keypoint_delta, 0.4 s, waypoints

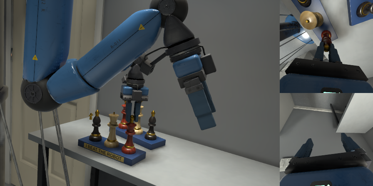R 151 140 552, 45 89 -9, 25 -3 97, 94. L 0 303 1029, 0 100 0, 96 0 28, 20. Base. Camera 467, 2 19 98, 99 -10 0

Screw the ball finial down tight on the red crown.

R500500500 L500500500478500477522500523 B500500500
